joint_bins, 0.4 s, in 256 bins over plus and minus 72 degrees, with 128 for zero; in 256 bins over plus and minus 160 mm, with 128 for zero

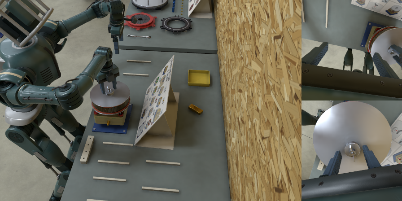R joints 105 20 -94 101 -76 88 130, 406 -21 1026, 0 0 -100, 76 65 1, 52. L joints 103 40 -71 98 105 -115 63, 431 185 1149, 0 0 -100, 0 -100 0, 110. Torso joints 386. Base. Camera 743 -1135 2019, -8 72 -68, 99 10 -1

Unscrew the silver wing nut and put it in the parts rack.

128 128 128 128 128 128 128 25 128 128 128 128 128 128 128 255 128 128 128 128
